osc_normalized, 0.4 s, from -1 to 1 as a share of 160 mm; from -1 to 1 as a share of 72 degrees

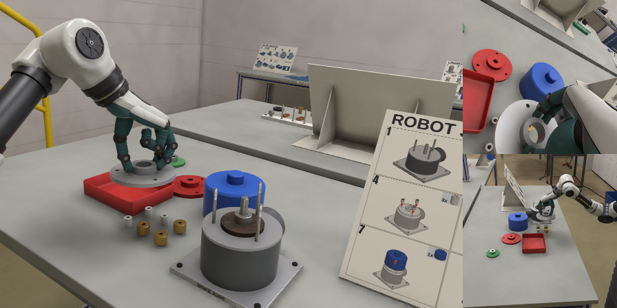R 494 -419 141, 0 0 -100, 93 -37 0, 38, tips 15 20 124, 24 73 126, 6 73 125, -10 43 56, -22 42 51. Base. Camera 79 -900 387, 77 54 -33, 60 -80 8

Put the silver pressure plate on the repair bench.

[-0.081, 0.297, -0.146, 0.002, 0.001, 0.028, 0.52, 0.000, 0.000, 0.000, 0.000, 0.000, 0.000, 0.000, 0.000, 0.000, 0.000, 0.000, 0.000, 0.000, 0.000, 0.000, 0.000, 0.000, 0.000]
